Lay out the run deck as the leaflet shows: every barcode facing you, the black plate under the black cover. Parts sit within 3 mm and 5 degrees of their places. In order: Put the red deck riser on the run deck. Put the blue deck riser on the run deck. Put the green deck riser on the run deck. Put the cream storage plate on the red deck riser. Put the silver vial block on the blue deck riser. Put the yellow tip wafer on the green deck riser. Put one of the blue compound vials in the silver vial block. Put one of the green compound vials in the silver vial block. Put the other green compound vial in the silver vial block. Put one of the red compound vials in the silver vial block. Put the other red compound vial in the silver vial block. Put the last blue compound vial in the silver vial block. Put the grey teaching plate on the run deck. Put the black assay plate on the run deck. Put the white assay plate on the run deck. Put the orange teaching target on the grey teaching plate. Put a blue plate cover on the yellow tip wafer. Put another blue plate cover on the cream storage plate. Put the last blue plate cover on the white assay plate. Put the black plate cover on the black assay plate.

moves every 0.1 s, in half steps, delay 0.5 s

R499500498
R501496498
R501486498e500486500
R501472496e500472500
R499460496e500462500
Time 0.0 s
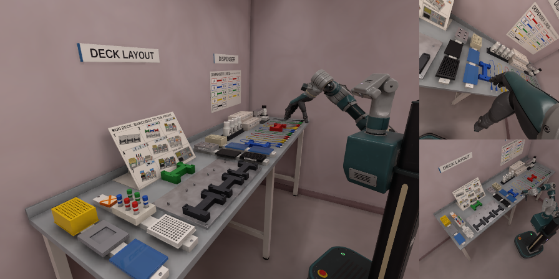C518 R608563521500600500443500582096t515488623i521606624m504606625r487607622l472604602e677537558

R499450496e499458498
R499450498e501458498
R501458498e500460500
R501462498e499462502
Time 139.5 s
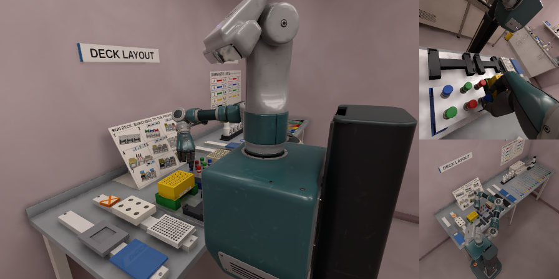C518 R475597463501600499521499402004t516534624i516561625m507545564r490542557l478541551e540542458

R501474496t500494500i500505500m500499501r500500501l501500501
R501464496t500491500i500509500m500499505r500498503l501499503
R501462496m500500504r500498504l500499503
R502464499m500500506r500499502l500498505
R502470499m500499505r500500502
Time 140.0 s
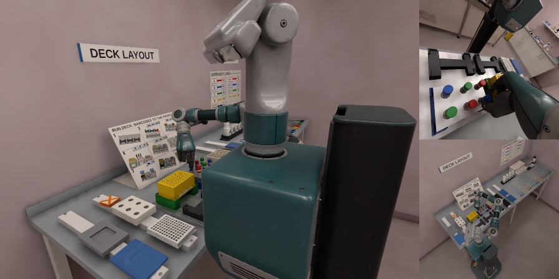C518 R475597463501600499521499402008t515531625i515563625m507545565r490542558l478541552e540541458

R501480496r500500502l501499503
Rm500500502r500500502
Rr500500502
R501500498r500500502l500500501
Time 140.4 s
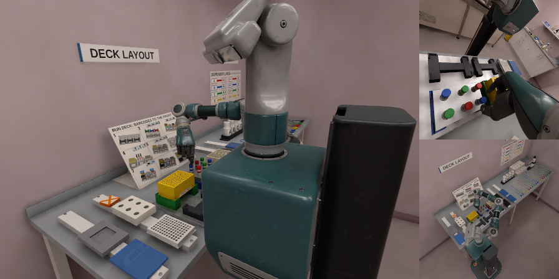C518 R476589463501600499522499402021t515522625i515572625m507544569r490540561l478540555e540539457

Rr500500502
Rt500496501i500505501m499500505
Rt499486502i502515502m498504523
Rt500475500i504525500m498527543
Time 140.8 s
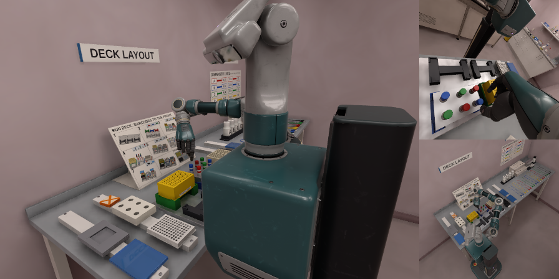C518 R476586463501600499521499402021t515521624i515573625m507544574r490540564l479539559e541538457

Rt500473498i504525498m501552543
Rt500481497i504514498m501551525
Rt500490498i505508498m501535506
Ri503503499m501517500
hold
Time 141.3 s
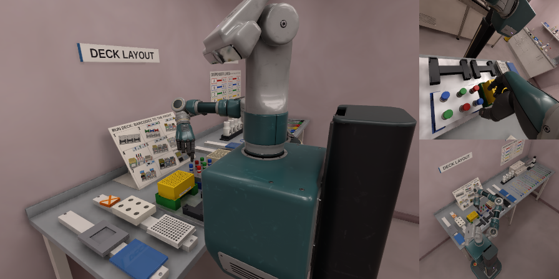C518 R476586463501600499522499402047t515507626i518589627m505549601r490540566l479539560e540538457

hold
R489500480502504501500
R475502462502508501500
R460502441500514500500e488494499
